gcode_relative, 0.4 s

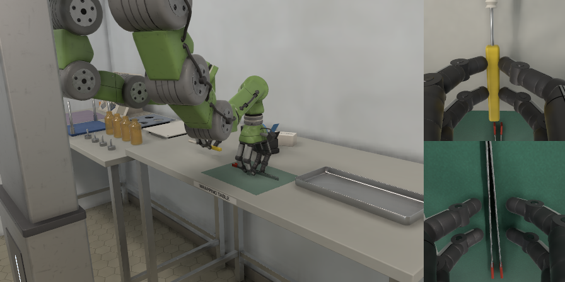R 543 28 895, 0 0 -100, -100 0 0, 24, tips 18 -20 147, 18 20 146, -18 21 146, -18 -20 146. L 533 247 936, 0 0 -100, 100 -2 0, 9, tips 18 11 147, 18 -15 146, -18 -13 146, -18 13 146. Base. Camera -278 -821 1321, 59 76 -27, 78 -62 -4

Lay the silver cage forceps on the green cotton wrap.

T1 G91 G1 X-0.1 Y-1.2 Z6.6 A0.0 B0.0 C0.0 S18.4
T1 M100 (thumb) 0.0 1.0 0.4
T1 M100 (index) 0.0 -1.0 1.2
T1 M100 (middle) 0.0 -0.1 0.9
T1 M100 (ring) 0.0 0.6 0.9
T2 G91 G1 X0.0 Y0.0 Z0.0 A0.0 B0.0 C0.0 S0.0
